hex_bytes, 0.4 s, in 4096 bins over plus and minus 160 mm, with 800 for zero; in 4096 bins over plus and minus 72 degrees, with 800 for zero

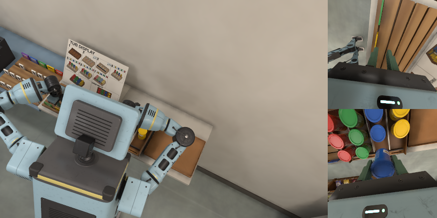R -20 1293 595, 1 100 0, 93 -1 -37, 54. L -428 1397 773, 0 100 1, 43 -1 90, 24. Base. Camera 2335, 13 86 49, 99 -14 0

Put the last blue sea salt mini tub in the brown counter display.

8087D8B8E800800800939800800800800800800C7F800800800
